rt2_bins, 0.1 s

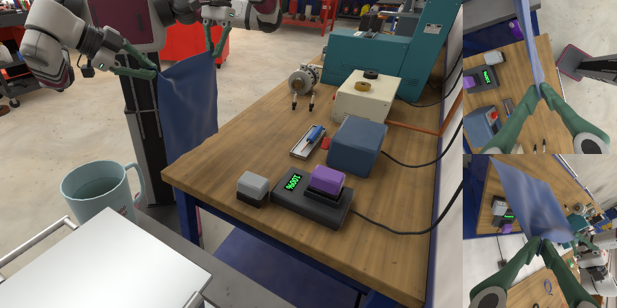R 462 93 1228, -19 79 -58, -81 21 54, 2. L 324 270 1223, 17 -17 -97, -71 -70 0, 2. Camera 1132 156 1453, -79 16 -59, 20 98 0

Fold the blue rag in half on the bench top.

0 128 128 128 128 128 128 255 128 128 128 128 128 128 254
